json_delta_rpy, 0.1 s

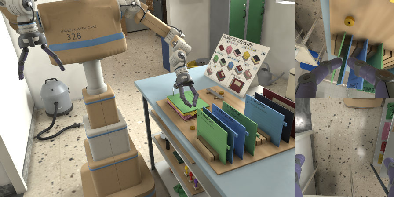R 471 -217 394, 0 0 -100, 0 100 0, 126, tips 0 -74 146, 0 74 147. L 551 363 130, 70 -7 -71, -16 95 -26, 6, tips 0 12 146, 0 -11 147. Base. Camera 1416 -103 679, -85 26 -46, 34 94 -10

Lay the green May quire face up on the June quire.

{"left": {"position": {"x": 10.6, "y": -6.1, "z": -12.0}, "rotation": {"roll": 3.7, "pitch": -1.3, "yaw": -2.6}}}
